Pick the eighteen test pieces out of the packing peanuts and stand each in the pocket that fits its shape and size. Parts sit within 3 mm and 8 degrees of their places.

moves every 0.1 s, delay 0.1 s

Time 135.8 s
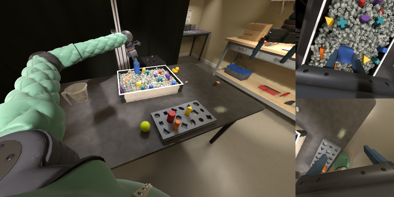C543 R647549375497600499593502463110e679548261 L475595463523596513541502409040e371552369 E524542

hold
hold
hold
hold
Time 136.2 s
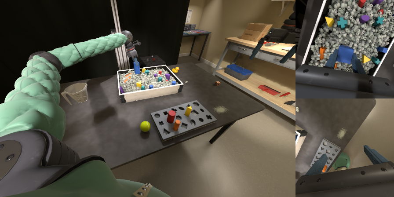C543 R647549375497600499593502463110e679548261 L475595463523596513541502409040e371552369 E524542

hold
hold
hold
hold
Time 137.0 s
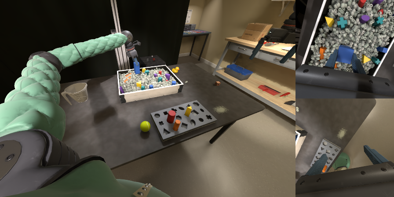C543 R647549375497600499593502463110e679548261 L475595463523596513541502409040e371552369 E524542

hold
hold
hold
hold
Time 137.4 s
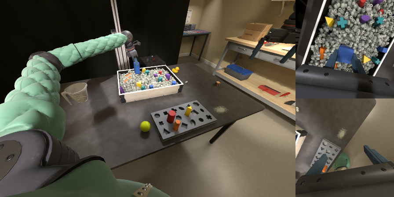C543 R647549375497600499593502463110e679548261 L475595463523596513541502409040e371552369 E524542

hold
hold
hold
hold
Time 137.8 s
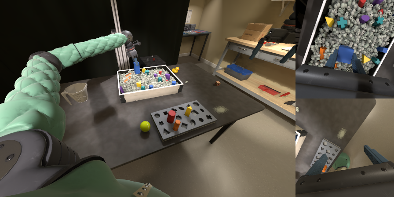C543 R647549375497600499593502463110e679548261 L475595463523596513541502409040e371552369 E524542

hold
hold
hold
hold
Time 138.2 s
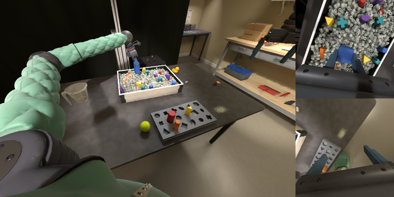C543 R647549375497600499593502463110e679548261 L475595463523596513541502409040e371552369 E524542

hold
hold
hold
hold
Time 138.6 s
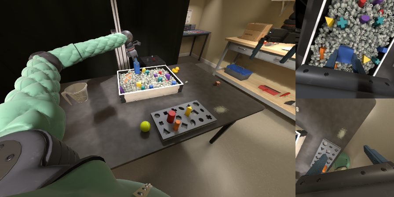C543 R647549375497600499593502463110e679548261 L475595463523596513541502409040e371552369 E524542

hold
hold
hold
hold
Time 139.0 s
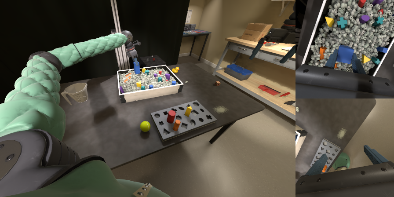C543 R647549375497600499593502463110e679548261 L475595463523596513541502409040e371552369 E524542

hold
hold
hold
hold
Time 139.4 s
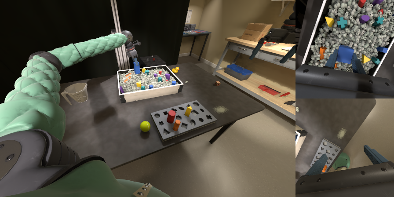C543 R647549375497600499593502463110e679548261 L475595463523596513541502409040e371552369 E524542

hold
hold
hold
hold
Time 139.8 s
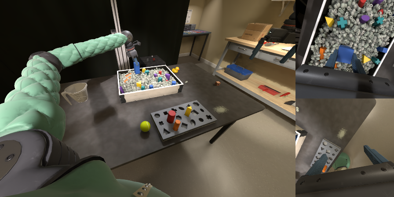C543 R647549375497600499593502463110e679548261 L475595463523596513541502409040e371552369 E524542

hold
hold
hold
hold
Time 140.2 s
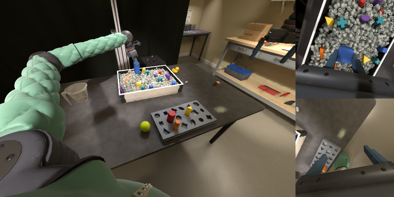C543 R647549375497600499593502463110e679548261 L475595463523596513541502409040e371552369 E524542

hold
hold
hold
hold
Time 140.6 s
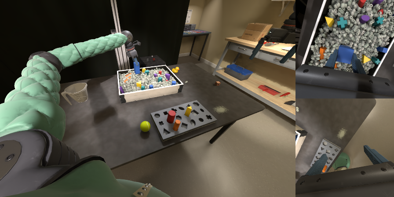C543 R647549375497600499593502463110e679548261 L475595463523596513541502409040e371552369 E524542

hold
hold
hold
hold
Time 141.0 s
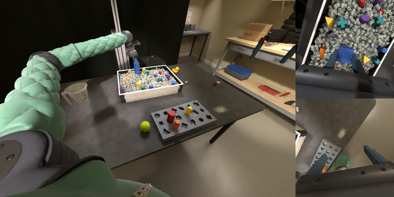C543 R647549375497600499593502463110e679548261 L475595463523596513541502409040e371552369 E524542

hold
hold
hold
hold
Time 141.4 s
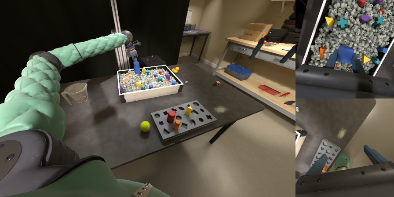C543 R647549375497600499593502463110e679548261 L475595463523596513541502409040e371552369 E524542

hold
hold
hold
hold
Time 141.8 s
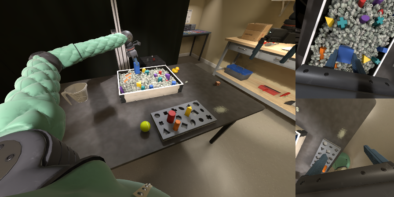C543 R647549375497600499593502463110e679548261 L475595463523596513541502409040e371552369 E524542

hold
hold
hold
hold
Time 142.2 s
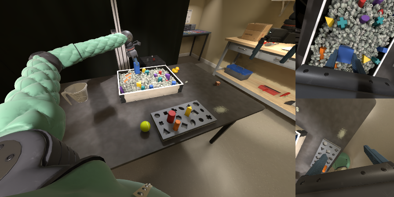C543 R647549375497600499593502463110e679548261 L475595463523596513541502409040e371552369 E524542

hold
hold
hold
hold
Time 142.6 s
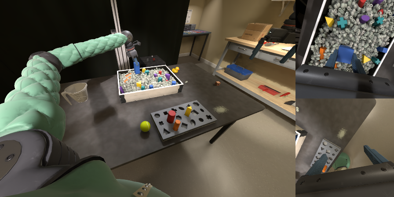C543 R647549375497600499593502463110e679548261 L475595463523596513541502409040e371552369 E524542

hold
hold
hold
hold
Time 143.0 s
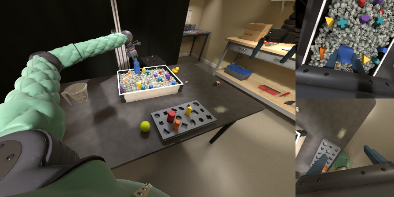C543 R647549375497600499593502463110e679548261 L475595463523596513541502409040e371552369 E524542

hold
hold
hold
hold
